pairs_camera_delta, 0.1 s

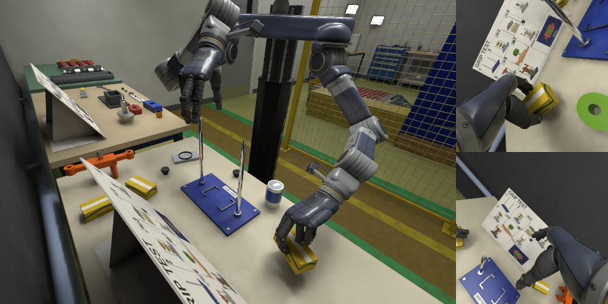R -50 -96 497, 2 90 44, -46 39 -80, 96, tips 15 -12 123, 23 106 124, 6 106 125, -10 40 66, -22 39 60. L 160 223 507, -14 97 18, 92 6 38, 45, tips 16 -16 125, 23 -76 126, 6 -76 125, -9 -40 58, -21 -40 52. Base. Camera 517, 5 -86 -51

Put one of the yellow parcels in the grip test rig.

R: position x=+0 y=+0 z=+0 rotation rx=-0.1 ry=+0.0 rz=+0.0 thumb thumb_x=+0 thumb_y=+0 thumb_z=+0 index index_x=+0 index_y=+0 index_z=+0 middle middle_x=+0 middle_y=+0 middle_z=+0 ring ring_x=+0 ring_y=+0 ring_z=+0 little little_x=+0 little_y=+1 little_z=+1 | L: position x=-6 y=-46 z=+19 rotation rx=+0.6 ry=-1.2 rz=-0.8 grip=-15 thumb thumb_x=+2 thumb_y=-24 thumb_z=-5 index index_x=-1 index_y=+11 index_z=-2 middle middle_x=-1 middle_y=+13 middle_z=-4 ring ring_x=+0 ring_y=+0 ring_z=+0 little little_x=+0 little_y=-1 little_z=-1 | base forward=+0 left=+0 turn_left=+0.0
